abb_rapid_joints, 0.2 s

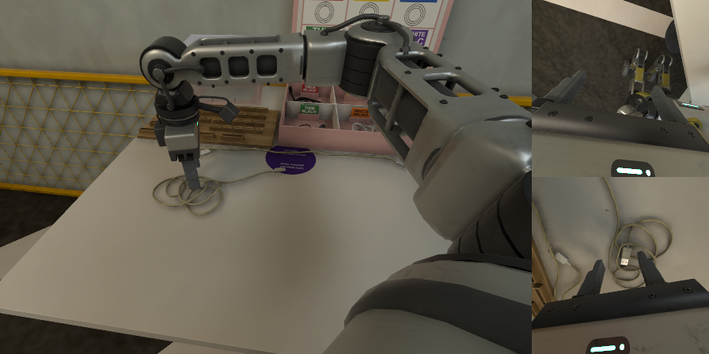R joints 94 40 -95 90 -87 87 168, 491 -189 32, 0 0 -100, -88 47 0, 55. L joints 19 147 14 92 152 -115 14, 233 330 411, 0 0 -100, 0 -100 0, 110. Torso joints 235. Base. Head -40 42. Camera 104 -53 365, 57 -48 -67, -64 -77 0
T_ROB_R: MoveAbsJ [93.5,40.0,-94.6,90.3,-87.2,87.4,168.4], vmax, fine, tool0;
T_ROB_R: g_MoveTo 55.3;
T_ROB_L: MoveAbsJ [19.4,146.6,14.0,91.7,152.2,-114.9,14.0], vmax, fine, tool0;
T_ROB_L: g_MoveTo 110.0;
Set_torso [235.0];
Set_base [0.0,0.0,0.0];
Set_head [-39.9,42.0];

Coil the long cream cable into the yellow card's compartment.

T_ROB_R: MoveAbsJ [92.0,40.4,-95.2,90.9,-88.5,85.8,168.6], vmax, fine, tool0;
